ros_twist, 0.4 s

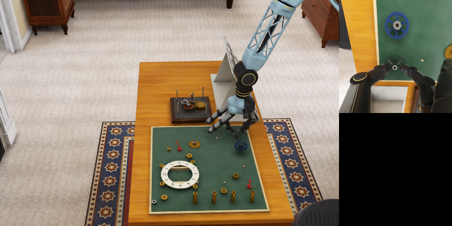R 612 -20 63, 3 1 -100, 97 23 3, 24, tips 0 -25 176, 30 122 159, 0 22 178, -30 125 157. Camera 600 1388 1205, 17 -78 -61, -98 -21 -1

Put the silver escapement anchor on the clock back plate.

twist: {linear: {x: 0.000, y: 0.000, z: 0.000}, angular: {x: 0.00, y: 0.00, z: 0.00}}
gripper: {position: 0.012}
thumb: {thumb_x: 0.000, thumb_y: 0.016, thumb_z: 0.000}
index: {index_x: 0.000, index_y: -0.001, index_z: 0.003}
middle: {middle_x: 0.000, middle_y: -0.017, middle_z: 0.000}
ring: {ring_x: 0.000, ring_y: 0.000, ring_z: 0.000}
